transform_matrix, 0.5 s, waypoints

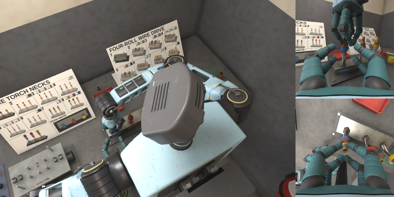R 337 120 147, 0 0 -100, 36 -93 0, 10, tips 19 -12 130, 19 15 130, -19 4 130, -19 -6 130. L 290 151 120, 90 -38 22, -39 -92 0, 42, tips 19 29 131, 19 -30 132, -19 -29 131, -19 29 131. Base. Camera -88 165 1079, 45 -23 -86, -49 -87 -2
right matrix: 0.934 0.358 0.004 0.337 0.358 -0.934 0.000 0.120 0.004 0.002 -1.000 0.147; gripper: 0.010; thumb: 0.019 -0.012 0.130; index: 0.019 0.015 0.130; middle: -0.019 0.004 0.130; ring: -0.019 -0.006 0.130
left matrix: -0.201 -0.390 0.899 0.290 0.086 -0.921 -0.380 0.151 0.976 0.001 0.218 0.120; gripper: 0.042; thumb: 0.019 0.029 0.131; index: 0.019 -0.030 0.132; middle: -0.019 -0.029 0.131; ring: -0.019 0.029 0.131
base: 0.000 0.000 0.000

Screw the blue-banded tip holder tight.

right matrix: 0.952 -0.306 -0.003 0.339 -0.306 -0.952 0.002 0.133 -0.004 -0.001 -1.000 0.147; gripper: 0.000; thumb: 0.019 0.006 0.121; index: 0.019 -0.015 0.114; middle: -0.019 -0.023 0.111; ring: -0.019 0.021 0.112
left index: 0.019 -0.029 0.131; middle: -0.019 -0.028 0.131
